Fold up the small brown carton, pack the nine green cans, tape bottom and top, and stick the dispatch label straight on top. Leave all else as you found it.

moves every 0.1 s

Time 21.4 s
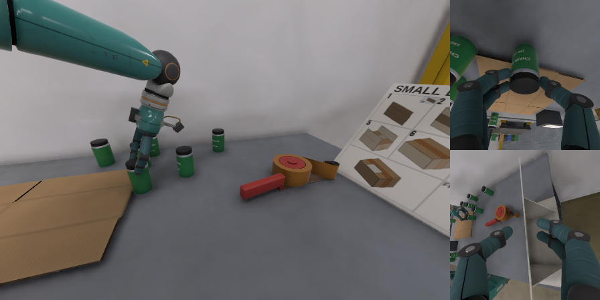C526 R645496325447569550585549522037t500472645i512526647m488526647e632459235 L443550337464591481547500412041t500530645i512471646m488472646e426479287 E500526

L501472498i500512497
L505462487t500484496m500511497
L511462473t500485496
L517477459i500511498m500511498e477476494
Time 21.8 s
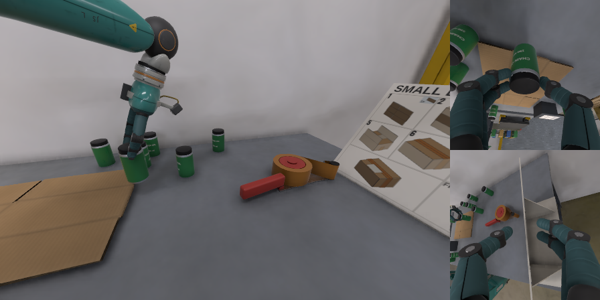C526 R645496325447569550584549522037t500472645i512526647m488526647e632459235 L445536331464591481547500412041t500529645i512471646m488472646e419470286 E500526

L520494449t500486497m500510498e480484494
L522504443e484495495
L523505442e489500496
L523504443t500487497i500510498e494501498
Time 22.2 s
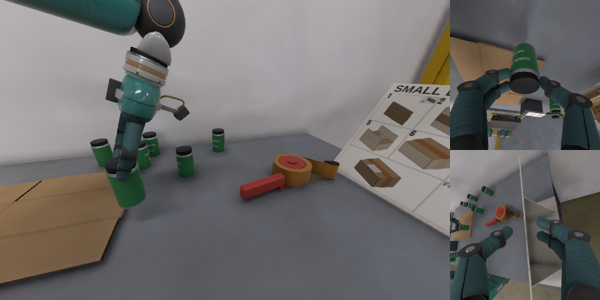C526 R645496325447569550584549522037t500472645i512526647m488526647e632459235 L454535307464591482547501412041t500529645i512471646m488471646e411466284 E500526

L523501443t500488497m500509498
L523498443i500509498
L523495443t500489497
L524495443499500499500m500508498
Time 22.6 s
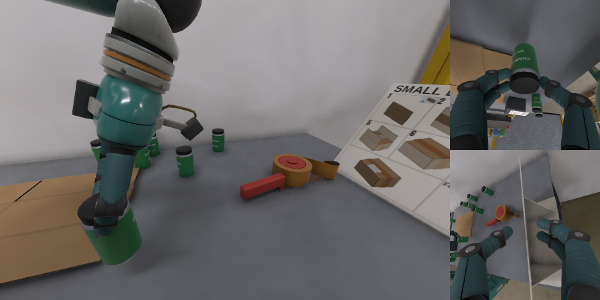C526 R645496325447569550584549522037t500472645i512526647m488526647e632459235 L463535286464591482547501412041t500530645i512471647m488471646e413466284 E500526

L523499445i500508498
L519516454
L514531466
L507529481e512519502
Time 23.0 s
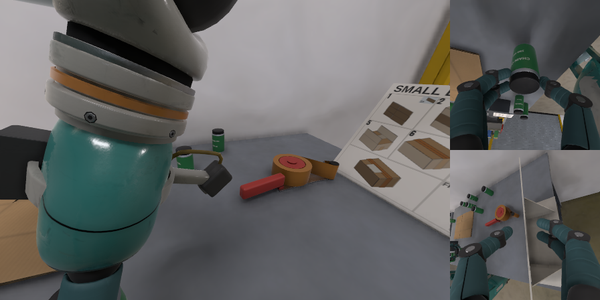C526 R645496325447569550585549522037t500472645i512526647m488526647e632459235 L472541263464591482547501412041t500530645i512471646m488471646e421473286 E500526

R500500500 L502519494
L501514499
L500513500
L500511500
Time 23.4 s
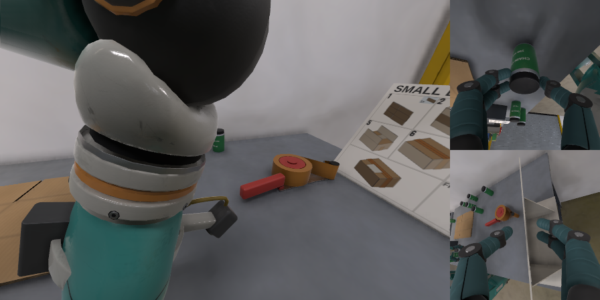C526 R645496325447569550585549522037t500472645i512526647m488526647e632459235 L472549261464591481547500412041t500530645i512471646m488471646e422477286 E500526

L500508500
hold
L500501500
hold
hold
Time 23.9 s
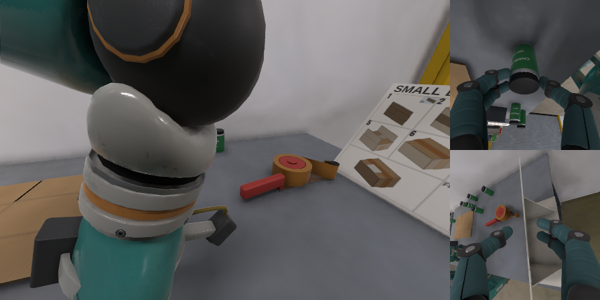C526 R645496325447569550585549522037t500472645i512526647m488526647e632459235 L472551261464591481547500412041t500529645i512471646m488471646e422478286 E500526

L500500500t500489497i500510498m500510498
hold
hold
hold
L500500500
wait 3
R500499500501499499500t500499500i500501500m500501500 Li500509498m500509498
R497493498504495496500t500491500i500510500m500509500 Lt500495499i500504499m500504499
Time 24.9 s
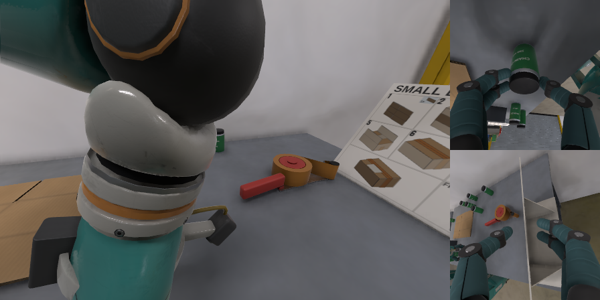C526 R645496325447569550585548523037t500472645i512526647m488527647e632459235 L472550261464591481547500412041t500529645i512471646m488471646e422478286 E500526

R494487496507490493500t500486500i500515500m500514500 L500501501t500501500i500499500m500499500
R490483494510485489500 Lt500502500i500498500m500498500
R485482494513480487500 L500499500t500503500i500497500m500497500
R479486494515478487500 L500486500t500503500i500496500m500497500
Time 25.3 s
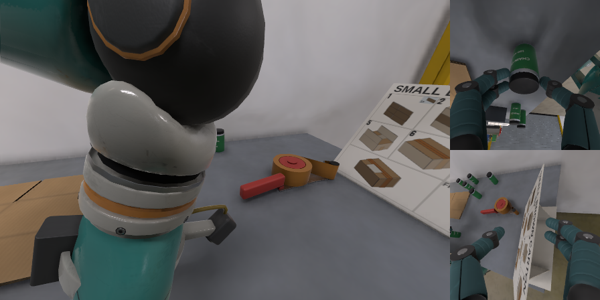C526 R639488323447570548582526551064t500459645i512540647m488540647e633456231 L472550261464591481547500412047t500532645i512468647m488468646e422478286 E500526

R474492494515478488500 L500472500t500508500i500492500m500492500
R468499495515478489500m500501500 L500466500t500509500i500491500m500491500
R463506496514477490500 L500466500500498500500
R458512497513477490500 L496468504502487499500t500504500
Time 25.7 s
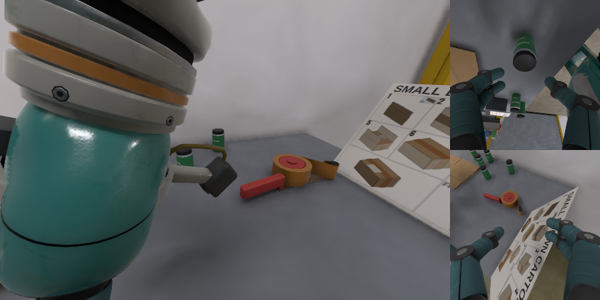C526 R624489321443569545561499579065t500458645i512541647m488540647e634453224 L472535261466592481550500413064t500541645i512460647m488460646e421470286 E500526

R455516498513477491500 L491471509505476499500i500499500
R453519498512477491500 L484478515507471498500
R453520499511478491500 L479488520507470498500
R452521500510480492500 L473497525507470498500
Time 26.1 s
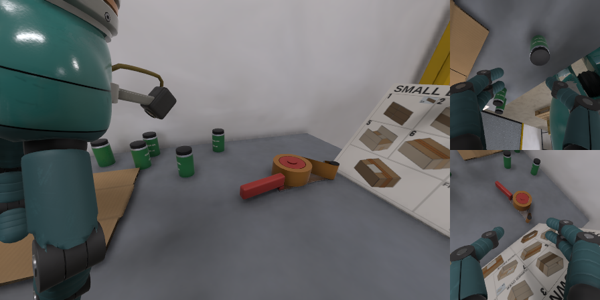C526 R603497320439570537530477593065t500458645i512541647m488541647e635454223 L465527269478595478582506443065t500542645i512459646m488459646e406463281 E500526

R453523500509481492500e499507511 L469502530507471498500
R454523500508481492500e498507515 L465506534507471498500e458495474
R453523501508480492500 L462510537507471498500e462496472
R454522502509481492500 L460510539508471498500
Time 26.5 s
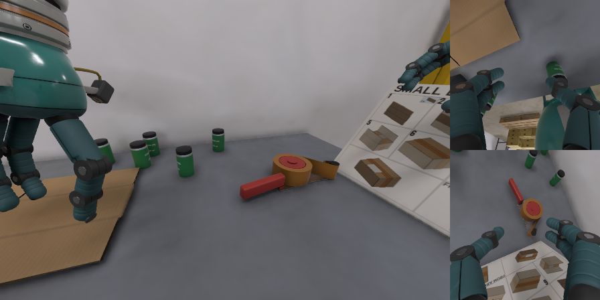C526 R583507320439574528498463593065t500458645i512541647m488541647e634458230 L450530284491598481599506485065t500542645i512459646m488459646e388461270 E500526

R454525502508481492500 L459513539507470498500
R454523502508481491500 L459513540508471498500
R453523503508481491500 L459512540508471498500
R453523504508481491500 L459511539508471498500
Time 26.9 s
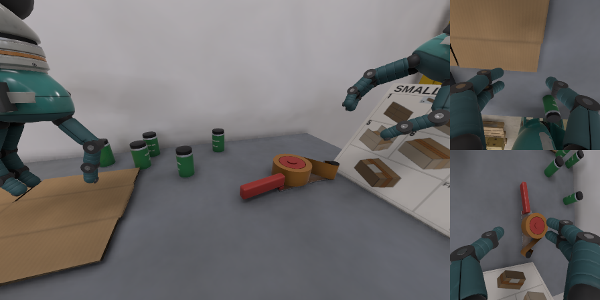C526 R562518322442579520466455582065t500458645i512541647m488541647e630465241 L432536302501599490595502530065t500542645i512459646m488459646e377462260 E500526

R453522504508480490500e482512534 L460510538508471498500
R453522504509480489500 L462509536508471498500
R453522504510479489500 L464507535508471498500
R453521505510479488500 L465505534508470498500
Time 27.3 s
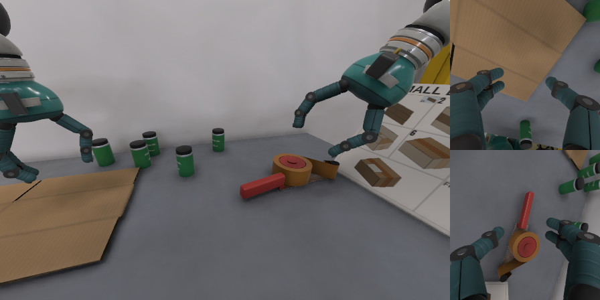C526 R541528323451586514436453560065t500458645i512541647m488541647e621471257 L416539318506600503573493569065t500542645i512459646m488459646e373464255 E500526

R453520506510479487500 L467505532508470498500e498500496
R453519506510479487500 L468505531508471498500
R454518506510479487500 L469503530508471498500
R455519506510479487500e456503531 L470504528507471498500
